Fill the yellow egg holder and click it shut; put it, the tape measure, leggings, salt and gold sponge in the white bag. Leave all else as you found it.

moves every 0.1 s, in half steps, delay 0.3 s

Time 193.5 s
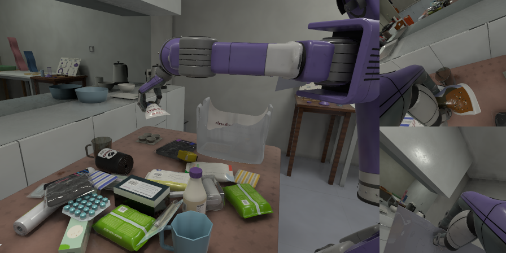C518 R637511557454564562462423551000t517536625i521552626m504548626r488546621e735497479 L465550479508599508600492501006t517463622i516443625m504443625r488437621e504499402

L613496502497518497500e500494500
L613498502499518499500e500494503
L615498503499520499500i504521491r500503499e501496513
L614502509497520497500e502498528
L611504517497520497500e503496541
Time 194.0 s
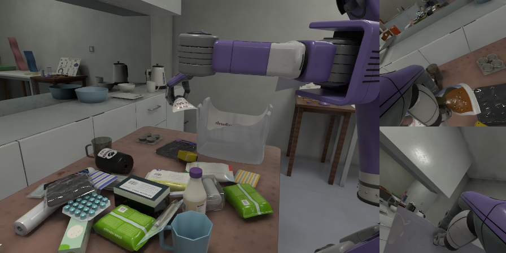C518 R637511557454564562462423551000t517536625i521552626m504548626r488546621e735497479 L493545479510599506598491484005t518463623i516442625m503444625r488438621e503498397

L608504534497522497500e506496560
L598504551499522499500
L588508569499522499500
L573510579499522499500
L561508593499520499500e533500595
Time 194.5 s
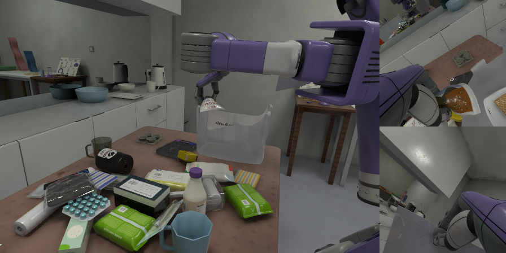C518 R637511557454564562462423551000t517536625i521552626m504548626r488546621e735497479 L522545485511599503593491466005t518463623i516443625m503444625r488438621e504497405

L553510598499520499500e540500594
L548510603500520500500e545502587
L546508597500518500500e548504578
R500500500 L533506568500512500500e536502554
L512502527
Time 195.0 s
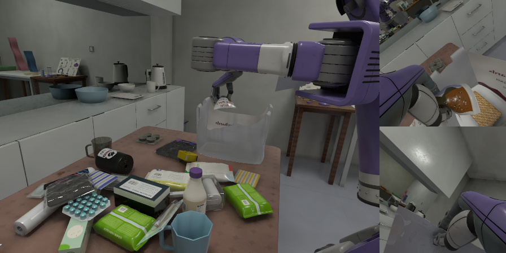C518 R637511557455564562462423551000t517536625i521552626m504548626r488546621e735497479 L539549507512599499585489449005t518463623i516443625m503444625r488438621e511498430

L498496504503502500500t501471486
hold
hold
hold
hold
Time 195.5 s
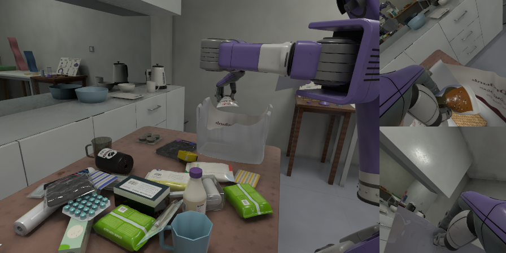C518 R637511557454564562462423551000t517536625i521552626m504548626r488546621e735497479 L544550519512599498581489443004t518463623i516443625m503444625r488438621e518498441

hold
hold
hold
hold
hold
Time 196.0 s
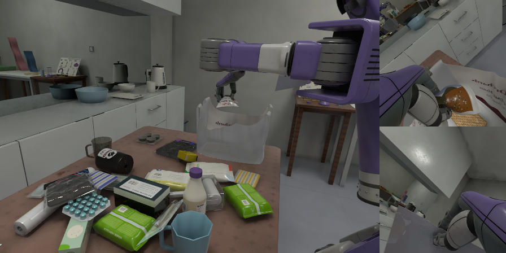C518 R637511557454564562462423551000t518536625i521552626m504548626r488546621e735497479 L544550519512599498581489443004t518463623i516443625m503444625r488438621e518498441

hold
hold
hold
hold
hold
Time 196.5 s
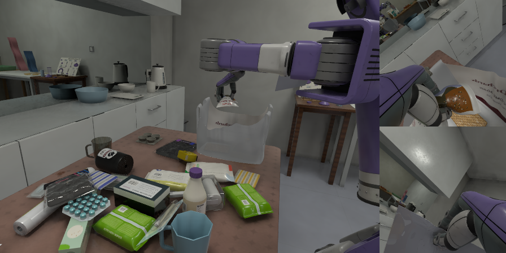C518 R637511557454564562462423551000t518536625i521552626m504548626r488546621e735497479 L544550519512599498581489443004t518463623i516443625m503444624r488438621e518498441

hold
L491538508499496499500
L484578518497494497500
L479602522496494496500r500503499
L478598520499494496500e512546510
L480596516499494496500e514542512
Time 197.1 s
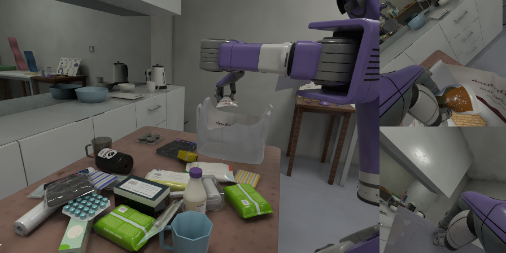C518 R638511557454564562462423551000t518536625i521552626m504548626r488546621e735497479 L543552519512599498582489444004t518463623i516443625m503445624r488438621e518499441

L484592515499496499500e516542512
L490588509499496499500e518544511
L497584506e518542508
L499580501e518540505
L500574500e518536505
